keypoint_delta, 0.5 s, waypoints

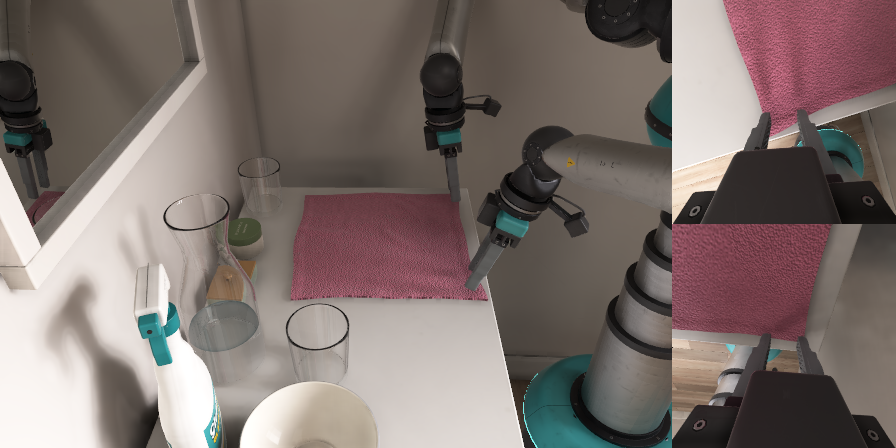R 202 553 879, 17 98 -2, 6 1 100, 32. L 190 553 635, -30 95 9, 31 0 95, 32. Camera 585, -3 58 82, 100 4 0

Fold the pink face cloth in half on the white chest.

R500506502500500500500500500 L498508496500500500500500500
